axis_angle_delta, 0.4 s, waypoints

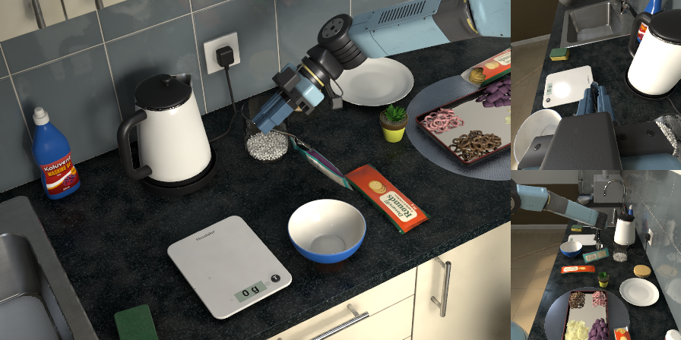R 537 -662 204, 85 -1 -53, -1 -100 0, 12. Camera 1089 509 1245, -31 -68 -67, -88 47 -8

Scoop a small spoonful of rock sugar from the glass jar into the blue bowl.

position: 0.0 0.0 2.0; rotation: -0.34 0.80 0.49 0.1; gripper: 0.0
